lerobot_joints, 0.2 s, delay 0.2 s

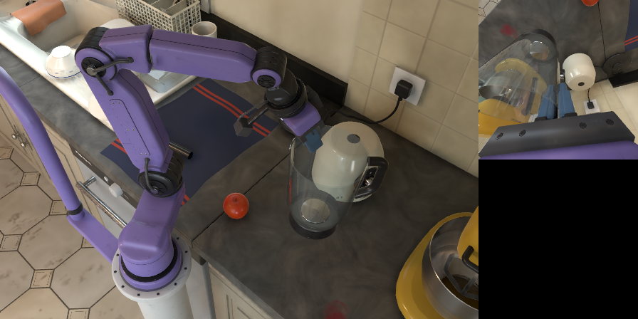R joints -31 88 -16 111 12 64 -43, 308 -155 316, 36 -20 -91, 33 94 -8, 10. Camera -216 -473 971, 47 45 -76, 68 -74 -2
{"j1.pos": -30.9, "j2.pos": 88.3, "j3.pos": -16.4, "j4.pos": 110.8, "j5.pos": 12.4, "j6.pos": 64.1, "j7.pos": -42.6, "grip.pos": 10}

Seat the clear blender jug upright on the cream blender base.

{"j1.pos": -35.5, "j2.pos": 74.7, "j3.pos": -7.3, "j4.pos": 95.5, "j5.pos": 4.1, "j6.pos": 66.7, "j7.pos": -23.0, "grip.pos": 0}
